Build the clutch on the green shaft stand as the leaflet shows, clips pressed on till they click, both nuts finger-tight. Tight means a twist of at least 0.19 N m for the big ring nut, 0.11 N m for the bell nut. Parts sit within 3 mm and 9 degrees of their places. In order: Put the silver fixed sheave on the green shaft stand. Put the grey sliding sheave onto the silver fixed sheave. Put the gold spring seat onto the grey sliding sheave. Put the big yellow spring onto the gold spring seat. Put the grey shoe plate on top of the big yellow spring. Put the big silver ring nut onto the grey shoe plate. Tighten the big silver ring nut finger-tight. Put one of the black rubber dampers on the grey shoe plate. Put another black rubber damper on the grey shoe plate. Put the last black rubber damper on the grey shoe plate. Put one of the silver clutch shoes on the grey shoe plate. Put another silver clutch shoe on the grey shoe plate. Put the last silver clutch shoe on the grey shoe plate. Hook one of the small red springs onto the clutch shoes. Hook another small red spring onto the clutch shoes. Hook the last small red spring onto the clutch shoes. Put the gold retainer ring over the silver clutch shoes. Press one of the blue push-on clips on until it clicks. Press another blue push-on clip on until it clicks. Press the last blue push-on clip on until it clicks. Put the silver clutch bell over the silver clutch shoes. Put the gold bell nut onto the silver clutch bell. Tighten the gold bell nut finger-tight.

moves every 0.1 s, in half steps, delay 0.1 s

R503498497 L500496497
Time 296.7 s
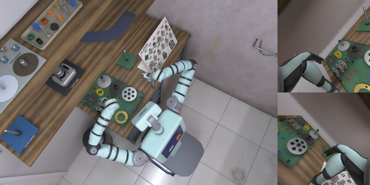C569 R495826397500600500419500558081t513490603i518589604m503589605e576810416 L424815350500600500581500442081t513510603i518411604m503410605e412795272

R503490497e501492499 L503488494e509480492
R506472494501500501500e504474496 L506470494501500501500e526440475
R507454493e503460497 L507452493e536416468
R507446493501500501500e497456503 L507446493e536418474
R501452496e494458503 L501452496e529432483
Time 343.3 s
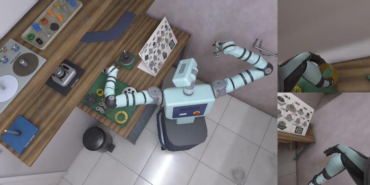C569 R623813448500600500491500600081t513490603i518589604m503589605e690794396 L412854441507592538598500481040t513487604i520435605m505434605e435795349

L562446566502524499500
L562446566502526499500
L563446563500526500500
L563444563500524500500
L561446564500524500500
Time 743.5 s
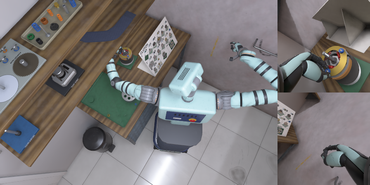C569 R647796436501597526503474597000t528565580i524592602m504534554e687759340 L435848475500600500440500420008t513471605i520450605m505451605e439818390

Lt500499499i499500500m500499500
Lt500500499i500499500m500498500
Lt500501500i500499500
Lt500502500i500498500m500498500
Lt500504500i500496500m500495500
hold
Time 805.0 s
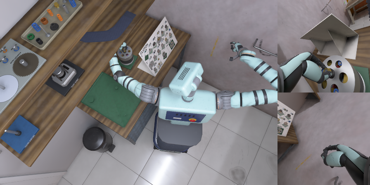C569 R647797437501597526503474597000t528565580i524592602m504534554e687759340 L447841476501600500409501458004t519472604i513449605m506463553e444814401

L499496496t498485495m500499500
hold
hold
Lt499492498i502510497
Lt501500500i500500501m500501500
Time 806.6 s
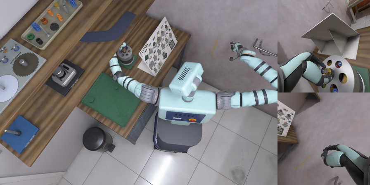C569 R647796436501597526503474597000t528565580i524592602m504534554e687759340 L446841476500600500416500446014t514479604i513441605m505463560e444815400

L499496496501400502500m500500502
L501496497502400499500e489532452
L502496499502400499500
L503498501500398500500e503518486
L502498499500398500500
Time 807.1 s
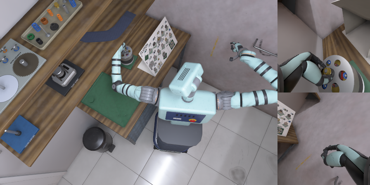C569 R647796436501597526503474597000t528565580i524592602m504534554e687760340 L446841476500600500504500400014t513479604i513442605m505463562e440825386

L502498499500400500500e526514524
L501496497501400502500
L501496497501398502500
L500498500498398501500
L502496499498422501500t499497500i500504500
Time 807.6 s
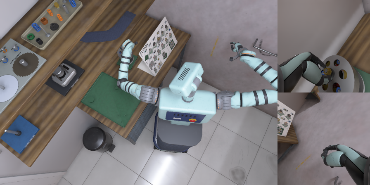C569 R647796436501597526503474597000t528565580i524592602m504534554e687759340 L446841476501600501584500446014t513479604i513442605m505463562e453830397

L503496498498462504500
L501498497t500497500i500504500
L499498496498500501500t500497500i500504500
Lt500497500i500504500
Li500501500
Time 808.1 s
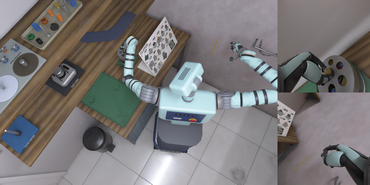C569 R647796436501597526503474597000t528565580i524592602m504534554e687759340 L447841476500600500592501461008t513475604i513446606m505463562e458831401

L500498500t500497501i500499500
Lt500499501
L501498497500524500500t500495499i501508498m500500499
L499498498500566500500t501488495i502515495m500500497
L498498497499594498500t502483493i504521492
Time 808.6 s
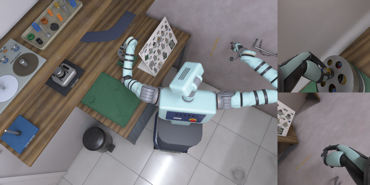C569 R647797436501597526503474597000t528565580i524592602m504534554e687759340 L447841476499600500581501441005t513473604i513447605m505463561e451829396

L499498496501604497500m500500497
L499496496501608497500m500500497e454482449
L501496497502608499500
L502498499502606499500t504485494m500500497
L501498497502606499500e495486511
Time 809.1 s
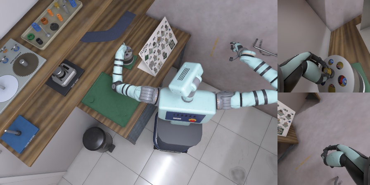C569 R647796436501597526503474597000t528565580i524592602m504534554e687759340 L447841476499600500495500400003t510472604i519450605m505463557e439823385

L501496497499606498500t507483494m500500498
L501496497499606498500t508483494m500500498e514472553
L501498497500606500500
L501498497500606500500
L501496497500582500500t508483494m500499498
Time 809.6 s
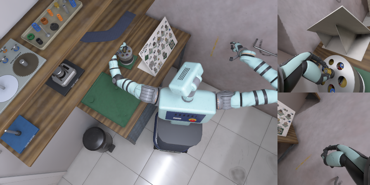C569 R647796436501597526503474597000t528565580i524592602m504534554e687759340 L446841476501600500413500451003t511472604i519450605m505463554e443814400

L502496496500538500500
hold
L501496494501500502500t508483494
Lt509482493
hold
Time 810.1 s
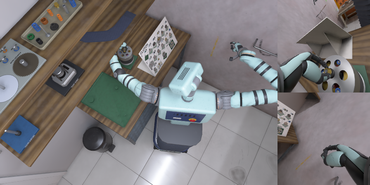C569 R647796436501597526503474597000t528565580i524592602m504534554e687759340 L446841476501600500405501468004t513473604i519450605m505462552e445811404

Lt504491497i497510496
Lt499500500i500500501
Lt499501500i501499500
Lt499501500i502499500
Lt500502500i501499500
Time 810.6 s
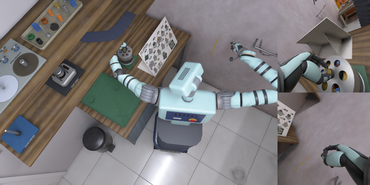C569 R647796436501597526503474597000t528565580i524592602m504534554e687759340 L447841476500600500406500467008t512475604i519447605m505462552e445811403

Lt500503500i500498500m500500501
Li501497500
Lt500503500i500498500
Li497498500m500501504
Li496498500m500502506
L499496498500478500500t501501500i496498500m500501506
L499498498500438500500i497498500m500500505e479538451
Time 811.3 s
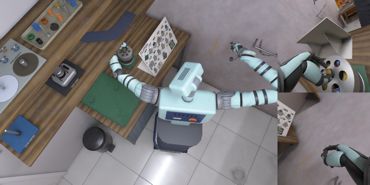C569 R647796436501597526503474597000t528565580i524592602m504534554e687759340 L447841476500600500408500461013t512479604i515444606m505464559e444812402

L499498496500410500500
L499496496500400500500i498499500m500500502e478544431
L501496497502400499500
L502498499502400499500m500500501e490522456
L503498498500402500500
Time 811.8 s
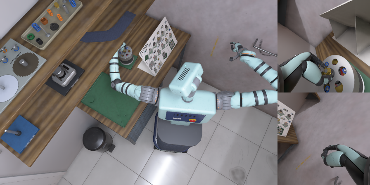C569 R647796436501597526503474597000t528565580i524592602m504534554e687759340 L446841476500600500475500403014t513479604i513442606m505464562e438822386

L503498498500402500500e503510493
L501498497501400502500
L499496498501400502500e527512533
L500496500503422501500t500496500i500506500
L502496499501462502500
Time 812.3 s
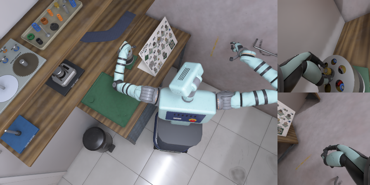C569 R647796436501597526503474597000t528565580i524592602m504534554e687760340 L446841476500600500554500416014t513479604i513442606m505464562e441824388

Lt500496500i501506500
Lt500497501i501504500
Lt500497500i500501499
Lt500496500i500501499
Lt500494498i501509497
Lt501488496i503516495m500500497
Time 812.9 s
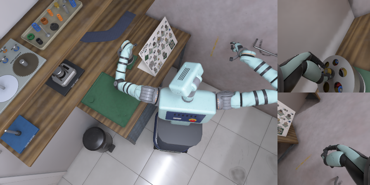C569 R647796436501597526503474597000t528565580i524592602m504534554e687759340 L446841476499600500562501421006t513474605i513447605m505463562e443825390

Lt501483493i503521492
hold
L501496497500520500500m500500497
L501498497499556498500
L501498497499580498500t502483494m500500497
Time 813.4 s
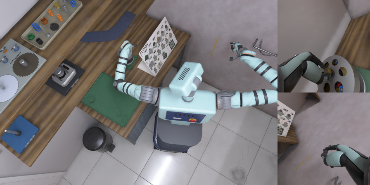C569 R647796436501597526503474597000t528565580i524592602m504534554e687759340 L446841476500600500545500411004t513473604i513449605m506463558e440823387

L499498496502588499500
L499498496502590499500m500500497e489494488
L501498497500590500500
L501498497500590500500
L501498497499590498500m500499498e513486537
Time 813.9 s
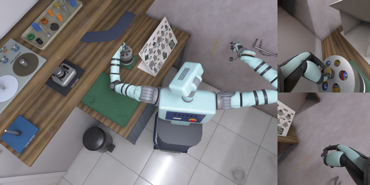C569 R647796436501597526503474597000t528565580i524592602m504534554e687759340 L446841476500600500463500407004t513473604i513449605m506463554e437820386

L501498497499590498500
L501498497500590500500
L501498497500570500500
L501498497500532500500
hold
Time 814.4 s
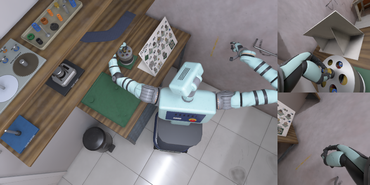C569 R647796436501597526503474597000t528565580i524592602m504534554e687759340 L447841476501600500414501449005t514473604i513449605m506462553e442814398

hold
Lt500487496i502515495
Lt500496499i501505499
Lt500501500i500499500
Lt500501500i500499500
Lt500502500i500499500
Lt500502500i500498500
Lt501504500i500496500
L501496497i500496499
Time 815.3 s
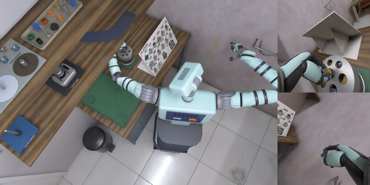C569 R647796436501597526503474597000t528565580i524592602m504534554e687759340 L446841476501600500414501449009t513476604i513446606m506462553e442814398

Lt500502500
Li500498500m500501504
L501496497500494500500t499501500m500502506
L501498497500462500500m500501506
L501498497500428500500m500500505e482532447
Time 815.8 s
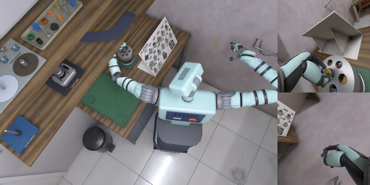C569 R647796436501597526503474597000t528565580i524592602m504534554e687759340 L446841476501600500417500444013t513479604i513442605m506464557e440815395

L499496496501412502500m500499504
L499496496501408502500m500500502e485522452
L502496499502408499500m500500502
L502496499502408499500e497510481
L502498499500408500500
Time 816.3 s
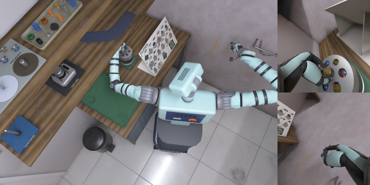C569 R647796436501597526503474597000t528565580i524592602m504534554e687760340 L446841476500600500487500401014t513479604i513442605m506464562e437821384

L502498499500408500500
L502496499500406500500e521510532
L501496497500406500500
L502496499501408502500
L500496500501414502500t500498500i500503500
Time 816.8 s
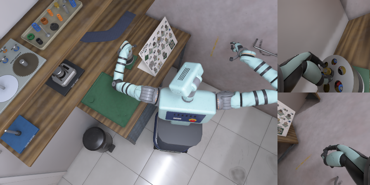C569 R647796436501597526503474597000t528565580i524592602m504534554e687760340 L446841476501600500562500421014t513479604i513442605m506464563e441822389

L502498499498446501500t500496500i500505500
Li500505500
L499498496498498501500t500496500i500505500
Lt500497500i500503500
Lt500497501i500500499
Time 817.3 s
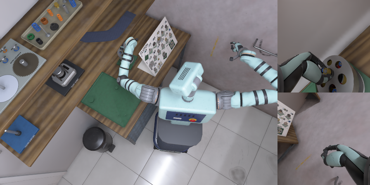C569 R647796436501597526503474597000t528565580i524592602m504534554e687759340 L446841476500600500588500453007t513475604i513447606m506464563e448825397

Lt500501500i500502499
Lt500494498i501509498m500500499
Lt501487495i502516495m500500497
Lt502482494i504519493
L501496497500506500500i503518493m500500497
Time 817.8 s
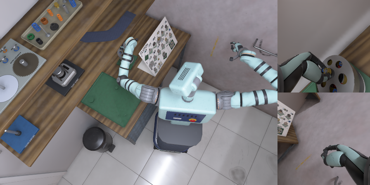C569 R647796436501597526503474597000t528565580i524592602m504534554e687759340 L446841476499600500588500452005t513473604i513449605m506463561e448825397

L502498499500540500500i503518493m500500497
L502498499500578500500t502483494
L501498497499596498500m500500497
L501498497501600497500e464488450
L502500496501600497500
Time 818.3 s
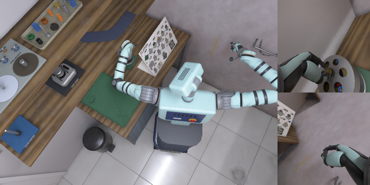C569 R647796436501597526503474597000t528565580i524592602m504534554e687759340 L446841476499600499548500412004t512473604i516449605m506463557e438820386

L503500498502598499500t505484494m500500498
L502500496500598500500e497496499
L501498497500600500500
L501500497499600498500t506484494m500499498
L502500496499598498500e522482558
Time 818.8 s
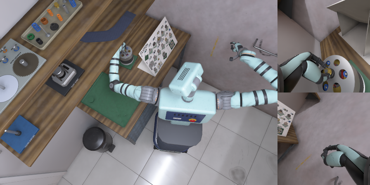C569 R647796436501597526503474597000t528565580i524592602m504534554e687760340 L446841476500600500457500410004t512472604i517449605m506463554e437817388

L502500496500598500500
L502498496500592500500
L502498496500558500500t507483494
hold
hold
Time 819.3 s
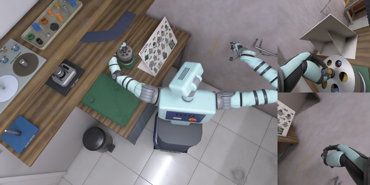C569 R647797437501597526503474597000t528565580i524592602m504534554e687759340 L446841476501600501408501461005t513473604i517450605m506462553e443811401

hold
Lt504487495i499515494
L501498494t501495499i499505499
Lt500501500i501500500
Lt500501500i502499500
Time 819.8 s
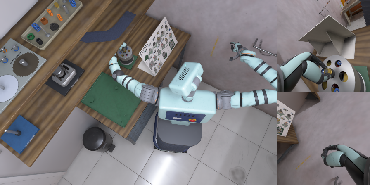C569 R647796436501597526503474597000t528565580i524592602m504534554e687759340 L447841476501600501408501461006t513474604i514449606m506462553e443811401

Lt501502500i502498500
Lt501502500i501498500
Lt500504500i500496500m500500501
Li498496500m500501505
Li497497500m500500505
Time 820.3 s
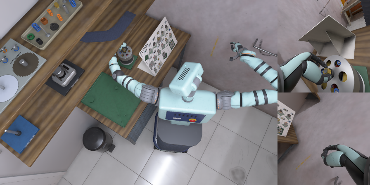C569 R647796436501597526503474597000t528565580i524592602m504534554e687759340 L446841476501600500408501460011t513477604i517445606m506462553e443811401

Lm500500505
L501496497500494500500m499500505
L501498497498462501500i499499499
L501498497498428501500m500500503
L501496497502412499500i499499500e476534435
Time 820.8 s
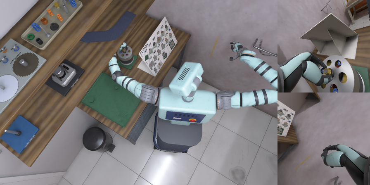C569 R647796436501597526503474597000t528565580i524592602m504534554e687759340 L446841476500600499418499443014t513479604i514442605m505463561e439814394

L501496497503408501500m500500501
L501496497503408501500
L502496499502410499500i500501500e488510467
L502498499502410499500
L502498499500410500500e504504502
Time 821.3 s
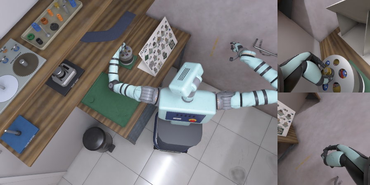C569 R647796436501597526503474597000t528565580i524592602m504534554e687760340 L446841476500600500490500400014t513479604i513441605m505463562e435818383

L501496497500408500500
L501496497502408499500
L501498497500408500500
L502496499498414501500t500498500i500503500
L502496499499448503500t500496500i500505500
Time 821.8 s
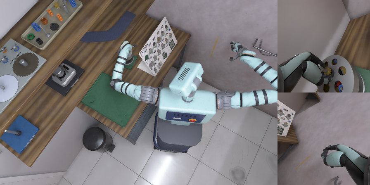C569 R647796436501597526503474597000t528565580i524592602m504534554e687760340 L446841476501600500570500428014t513479604i513442605m505463562e441819392

L502496499499482503500i500505500
Lt500496500i500505500
Lt500497500i500505500
Lt500497500i500501499
L499498498500506500500i500503499
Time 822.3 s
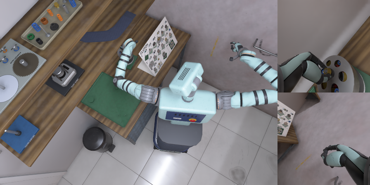C569 R647796436501597526503474597000t528565580i524592602m504534554e687759340 L446841476499600500580501440007t513474604i513447606m505463562e442820394

L501500497499538498500t500494498i501509497m500500499
L501498497499572498500t501487496i503516495m500500497e468492456
L499498496500588500500t502483493i504521492
L501498497502592499500t501484494m500500497
L501498497502594499500m500500497
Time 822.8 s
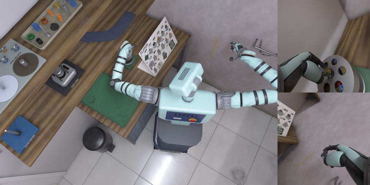C569 R647796436501597526503474597000t528565580i524592602m504534554e687759340 L446841476499600500538500408004t513472604i517449606m505463560e435817384

L502498499500594500500t503484494e495500489
L502498499500592500500t506484494m500500497
L502498496499592498500
L501498497499592498500t509483494m500500498e518494541
L501498497500592500500t510484494m500500498
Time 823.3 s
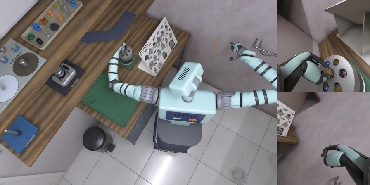C569 R647796436501597526503474597000t528565580i524592602m504534554e687760340 L446841476500600500453500412002t509472603i520451605m505463556e436816388

L502498496500592500500
L502498496500586500500
L501498494500554500500t510485495i496516493m500499498
hold
Lt510483494
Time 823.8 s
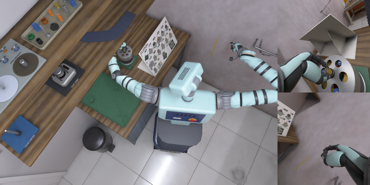C569 R647797437501597526503474597000t528565580i524592602m504534554e687759340 L447841476502600501408502461005t513473604i516450605m505462553e442810400

Lt507484494i502514495
Lt503488496i501510497
Lt499496499i500504499
Lt498501500i500500499
Lt498502500i500500499
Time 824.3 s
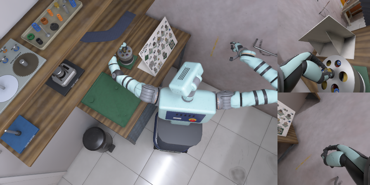C569 R647796436501597526503474597000t528565580i524592602m504534554e687759340 L447841476501600500408501461006t517473604i513448606m505462552e442810400

Lt499503500i500499499
Lt500503500i500499500
Lt499505500i500496500m500500501
Lt498504500i500495500m500503503
Lm500501506
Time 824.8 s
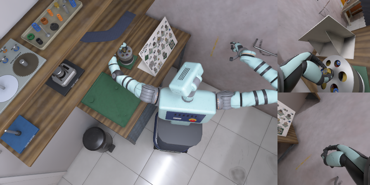C569 R647796436501597526503474597000t528565580i524592602m504534554e687759340 L446841476501600500408501460013t515479604i513443605m505463554e442810400

Lt498501500i500498500
L502496499500494500500m500500505
L502496499500462500500m500500504
L501498497498424501500m500501503
L499496496501408502500m500500502e471530431
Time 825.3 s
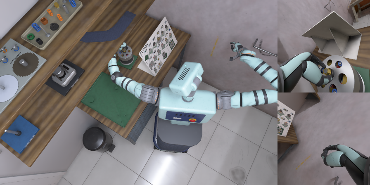C569 R647796436501597526503474597000t528565580i524592602m504534554e687759340 L446841476500600499424499435015t513480604i513441605m505464561e438813393

L499496496503406501500
L501496497502406499500m500499501
L502498499502406499500e487502470
L503498501502406499500
L502496499502406499500e504502507
